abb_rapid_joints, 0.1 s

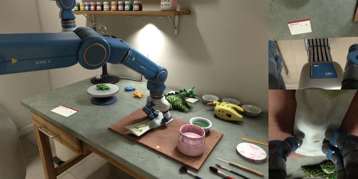R joints 16 78 -4 40 -13 45 -93, 670 -317 37, 22 3 -98, 13 99 6, 33, tips 0 -29 116, 15 28 118, -15 26 117. L joints -29 41 -16 86 -10 60 112, 514 51 298, 0 0 -100, 0 -100 0, 115, tips 0 72 116, 15 -71 117, -15 -71 117. Torso joints 253. Camera -23 -741 491, 72 59 -37, 63 -78 -1
T_ROB_R: MoveAbsJ [16.0,78.0,-4.4,39.8,-13.0,45.5,-93.1], vmax, fine, tool0;
T_ROB_R: g_MoveTo 33.4;
T_ROB_R: Set_thumb [0.0,-29.0,115.5];
T_ROB_R: Set_index [15.3,27.8,117.6];
T_ROB_R: Set_middle [-15.1,26.2,117.3];
T_ROB_L: MoveAbsJ [-29.0,40.9,-15.9,86.4,-10.3,60.0,111.9], vmax, fine, tool0;
T_ROB_L: g_MoveTo 114.6;
T_ROB_L: Set_thumb [0.0,72.0,115.6];
T_ROB_L: Set_index [15.2,-70.7,117.3];
T_ROB_L: Set_middle [-15.2,-70.7,117.3];
Set_torso [252.5];

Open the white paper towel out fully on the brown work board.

T_ROB_R: MoveAbsJ [16.5,78.5,-4.2,39.1,-12.9,45.7,-93.6], vmax, fine, tool0;
T_ROB_R: g_MoveTo 45.5;
T_ROB_R: Set_thumb [0.0,-35.8,116.5];
T_ROB_R: Set_index [14.7,35.3,118.1];
T_ROB_R: Set_middle [-15.1,28.4,117.3];
T_ROB_L: MoveAbsJ [-29.0,41.0,-15.9,86.2,-10.2,60.1,111.9], vmax, fine, tool0;
